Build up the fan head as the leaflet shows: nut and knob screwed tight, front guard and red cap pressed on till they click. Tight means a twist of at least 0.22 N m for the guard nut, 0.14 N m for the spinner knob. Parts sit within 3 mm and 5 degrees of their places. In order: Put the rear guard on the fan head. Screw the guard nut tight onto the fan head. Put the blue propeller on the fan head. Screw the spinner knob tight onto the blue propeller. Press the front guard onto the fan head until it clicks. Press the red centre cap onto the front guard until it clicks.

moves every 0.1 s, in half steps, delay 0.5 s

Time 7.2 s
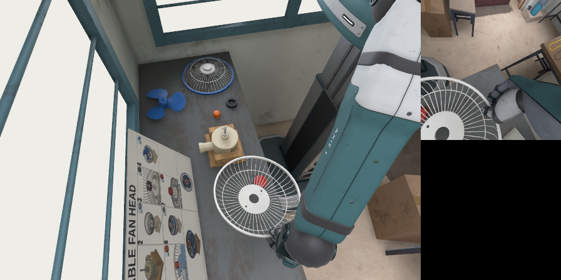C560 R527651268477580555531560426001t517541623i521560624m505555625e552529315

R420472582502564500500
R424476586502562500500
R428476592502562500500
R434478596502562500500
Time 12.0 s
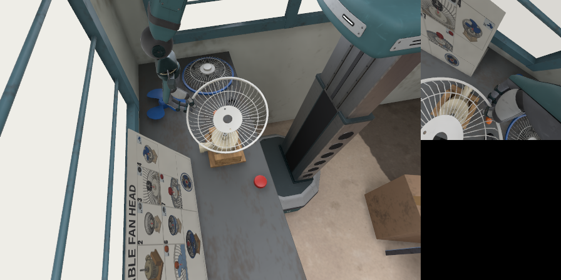C560 R476635361569573499427569506000t515541624i521558624m504554625e509503375

R502498500496500518500
R504504500496502518500
R504516498496502514500
R500526498496500512500
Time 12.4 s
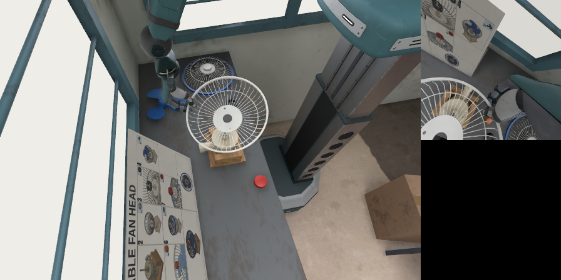C560 R477635361567574498426567506000t515541624i521558624m504554625e510502375

R500540498
R500550498
R500548498
R500540500
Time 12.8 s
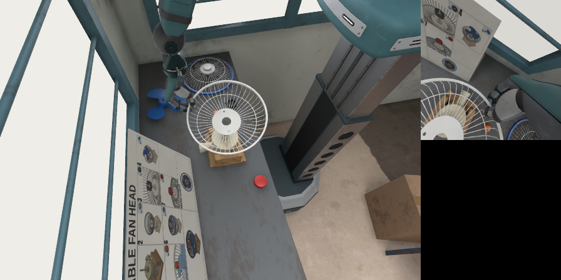C560 R477637361557582495418557505000t515541624i521558624m504554625e511499375

R502530500m501494497
R502522500
R502510500
hold
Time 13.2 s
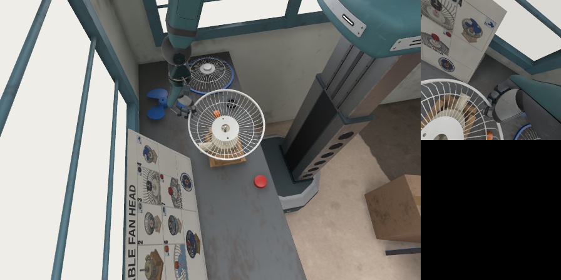C560 R476647361554584495416555504000t515541624i521558624m504554625e508507374

R500498500
hold
R500500500500500500500
R498500500500502500500
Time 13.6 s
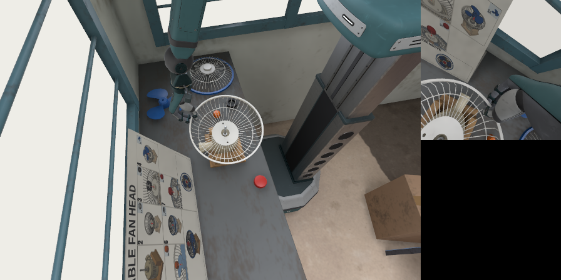C560 R477652361554584495416554504000t515541624i521558624m505554625e507511374

R498500502500502500500
R500502502500502500500
R502506502
R502508500
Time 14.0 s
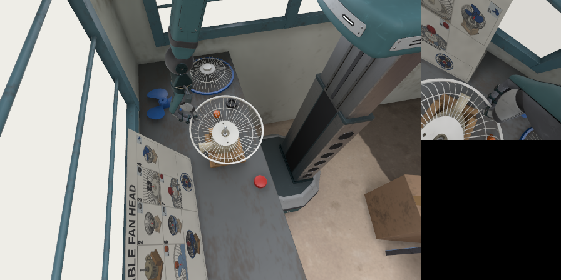C560 R477652361554584495416554504000t515541624i521558624m505554625e507511374

R500508500
R500506500
R500506500
hold
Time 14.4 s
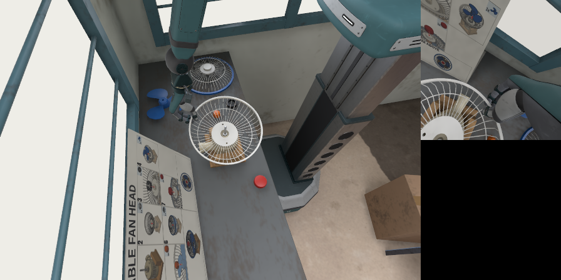C560 R477653361553584494416554505000t515541624i521558624m505554625e507512375

hold
R500500500500500500500
hold
hold
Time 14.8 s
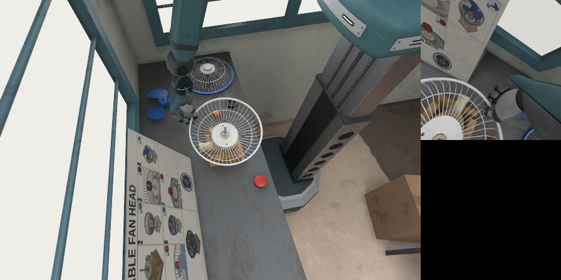C560 R477655361553584494416554505000t515541624i521558624m505554625e506513374

R500504500
R500510502
R500512504500502500500
R500512504
R500514504
R500514504
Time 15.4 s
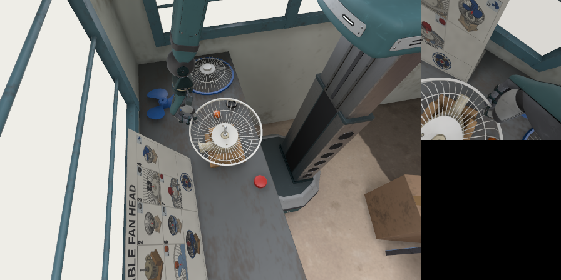C560 R477655361553585494416553505000t515541624i521558624m505554625e506514374

R500512504
R500508504
hold
R500500500500502500500t501508497i500497499m500494497
